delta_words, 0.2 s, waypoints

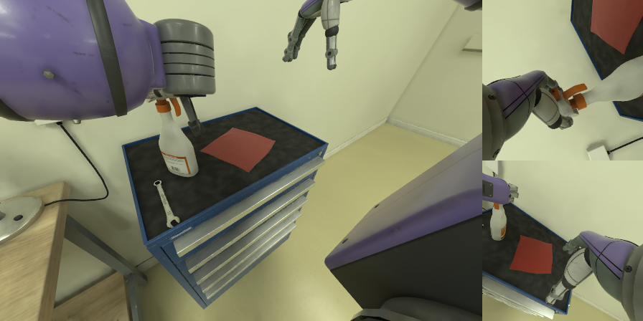R 148 60 420, 0 100 0, -57 0 82, 96, tips 15 -12 123, 21 106 124, 4 106 125, -13 107 122. L -190 118 389, -87 34 36, -38 0 -92, 43, tips 15 -17 124, 21 -75 125, 4 -75 125, -12 -76 122. Camera 372, 0 65 76, 100 0 0

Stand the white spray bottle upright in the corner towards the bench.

R right 0 L right 0 close 15t501492499i500505499m500503500r500502500
